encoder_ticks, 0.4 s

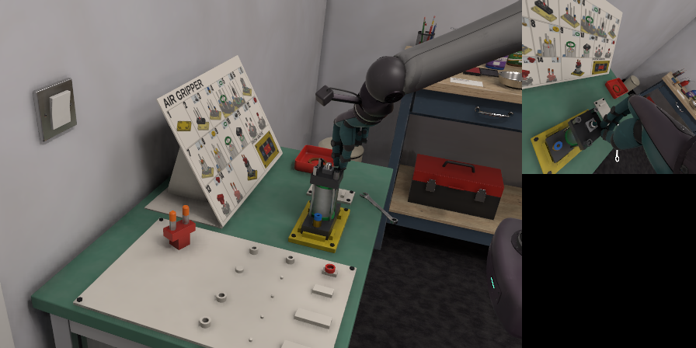R joints -5 7 -1 114 -44 51 91, 469 -60 152, 0 1 -100, 49 -87 -1, 0, tips 15 39 124, 24 53 126, 6 54 125, -10 43 56, -22 42 51. Torso joints 633. Base. Camera 345 881 588, 27 -85 -46, -94 -33 6
1986,2123,2039,3350,1551,2625,3087,0,15,39,124,24,53,126,6,54,125,-10,43,56,-22,42,51,633,0,0,2048

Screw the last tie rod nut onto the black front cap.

1943,2312,1993,3107,1728,3027,3534,0,16,50,120,22,47,124,6,50,123,-10,43,55,-21,42,51,633,0,0,2048
